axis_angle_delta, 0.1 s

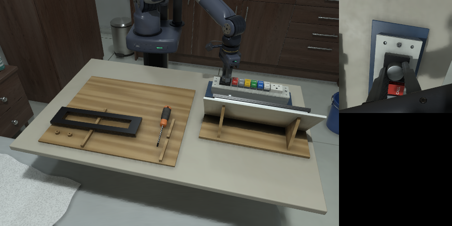R 489 427 79, 1 1 -100, -95 -32 -1, 27. Base. Camera 1504 320 715, -76 -10 -64, -14 99 0

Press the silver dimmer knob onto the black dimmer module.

position: 0.0 -0.1 -1.0; rotation: -0.71 0.70 0.05 0.1; gripper: 0.0
base: 0.0 0.0 0.0
